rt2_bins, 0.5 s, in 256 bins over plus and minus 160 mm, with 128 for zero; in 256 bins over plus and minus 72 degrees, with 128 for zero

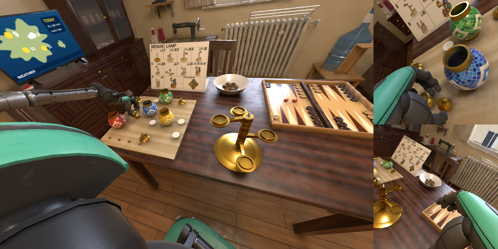R 512 -228 346, -10 37 -92, 73 66 19, 96, tips 15 -12 123, 21 106 124, 4 106 125, -13 107 122, -28 104 102. L 397 639 53, 0 0 -100, -87 -49 0, 37, tips 15 -21 124, 24 -72 125, 6 -72 125, -10 -40 66, -21 -39 60. Base. Head 35 37. Camera 154 51 476, 52 46 -72, 57 -81 -11

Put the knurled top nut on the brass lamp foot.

0 128 128 128 128 128 128 0 128 128 128 128 128 128 128 128 128 128 128 128 128 128 128 128 128 111 128 128 128 157 128 128 128 128 128 128 128 128 128 128 128 128 128 128 128 128 128 128 128 128
